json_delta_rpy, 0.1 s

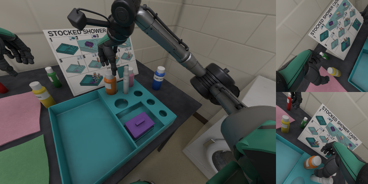R 540 -105 187, -1 -1 -100, 98 22 -1, 67, tips 15 6 125, 21 88 126, 4 87 126, -13 88 122, -28 90 109. L 590 158 206, 0 0 -100, -96 28 0, 58, tips 15 -10 125, 21 -83 125, 3 -83 125, -12 -84 122, -27 -86 109. Base. Head -26 32. Camera 177 -40 397, 63 -37 -68, -42 -90 10

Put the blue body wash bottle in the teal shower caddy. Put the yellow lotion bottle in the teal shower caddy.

{"right": {"position": {"x": 1.8, "y": -8.7, "z": 15.2}, "rotation": {"roll": 0.0, "pitch": -0.1, "yaw": 1.5}}, "left": {"position": {"x": 1.9, "y": 1.6, "z": -16.0}, "rotation": {"roll": 0.0, "pitch": 0.1, "yaw": -2.5}}}
